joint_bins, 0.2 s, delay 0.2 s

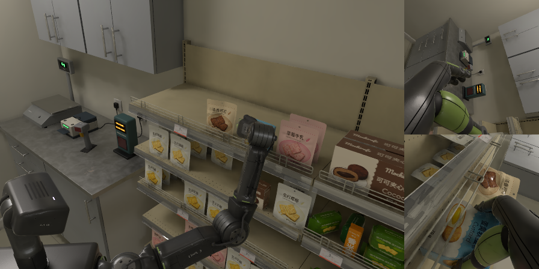R joints 108 71 -27 67 67 -96 -90, 412 -646 1458, 65 -64 -41, 68 73 -6, 91, tips 16 -6 125, 21 102 125, 4 97 125, -12 99 122, -29 95 107. L joints 51 71 37 140 86 -97 145, 297 303 1439, 72 -68 11, -68 -67 28, 96, tips 15 12 123, 21 -106 124, 4 -106 125, -13 -107 122, -28 -104 102. Torso joints 477. Camera -563 -371 1991, 88 -7 -48, -8 -100 1

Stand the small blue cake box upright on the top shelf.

127 129 128 129 129 128 129 202 128 128 128 128 128 128 128 128 128 128 128 128 128 128 128 128 128 128 128 128 128 128 255 128 128 128 128 128 128 128 128 128 128 128 128 128 128 128 128
